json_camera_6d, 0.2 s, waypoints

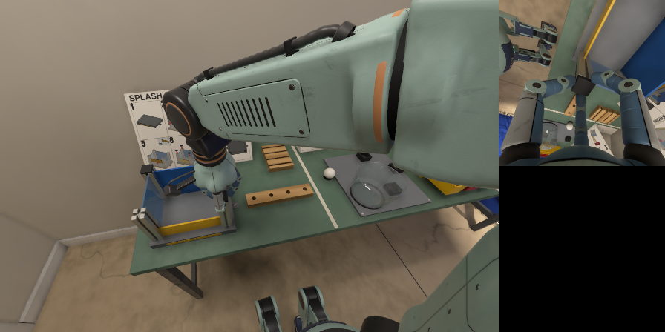R -69 77 464, 2 64 77, -14 -76 64, 29, tips 0 -19 145, 23 11 146, -20 9 146. Base. Head -12 48. Camera 574, 0 -67 -74
{"arm": {"position": [-0.069, 0.077, 0.464], "rotation": [-0.990, 0.117, -0.077, -0.139, -0.756, 0.639], "gripper": 0.029, "thumb": [0.000, -0.019, 0.145], "index": [0.023, 0.011, 0.146], "middle": [-0.020, 0.009, 0.146]}, "base": [0.000, 0.000, 0.000], "head": [-0.208, 0.838]}

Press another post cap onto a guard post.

{"arm": {"position": [-0.069, 0.079, 0.466], "rotation": [-0.990, 0.118, -0.078, -0.140, -0.756, 0.639], "gripper": 0.011, "thumb": [0.000, -0.006, 0.140], "index": [0.002, 0.001, 0.136], "middle": [0.000, 0.000, 0.135]}, "base": [0.000, 0.000, 0.000], "head": [-0.205, 0.838]}
